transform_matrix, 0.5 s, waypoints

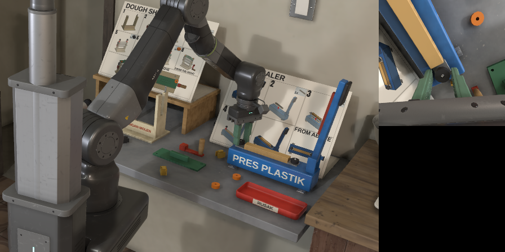R 571 -290 84, 0 0 -100, -80 59 0, 32. Base. Camera -1113 -568 866, 88 24 -40, 30 -95 10
matrix: -0.593 -0.805 -0.003 0.571 -0.805 0.593 0.001 -0.290 0.001 0.003 -1.000 0.084; gripper: 0.032
base: 0.000 0.000 0.000

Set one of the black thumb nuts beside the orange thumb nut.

matrix: -0.659 -0.752 -0.001 0.571 -0.752 0.659 0.005 -0.290 -0.003 0.004 -1.000 0.084; gripper: 0.011
